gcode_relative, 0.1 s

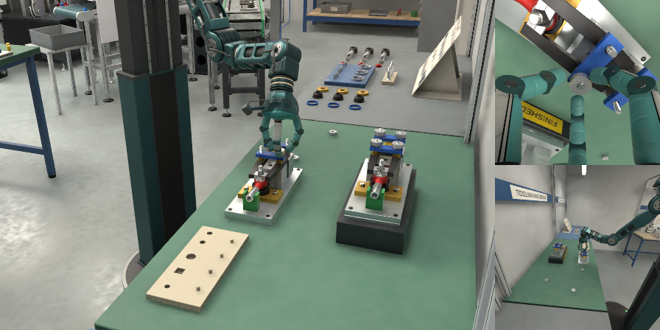R 582 -100 132, -1 0 -100, -55 83 0, 34, tips 0 -25 152, 22 13 153, -22 13 152. Base. Camera 1447 -1064 699, -65 63 -43, 70 71 -2

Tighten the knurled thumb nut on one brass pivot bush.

G91 G1 X-0.8 Y1.4 Z-1.3 A0.1 B-0.1 C10.5 S33.3
